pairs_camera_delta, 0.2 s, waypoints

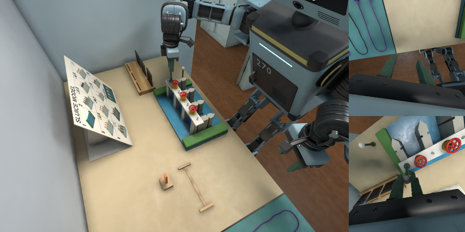R -16 -232 871, -2 61 79, 19 78 -59, 17. L 352 136 564, 0 61 80, -6 -79 60, 48. Base. Camera 757, 1 -61 -79

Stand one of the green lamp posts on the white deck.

R: position x=+1 y=+3 z=+3 rotation rx=-0.1 ry=+0.0 rz=+0.0 grip=-17 | L: position x=+0 y=+0 z=+0 | base forward=+0 left=+0 turn_left=+0.0
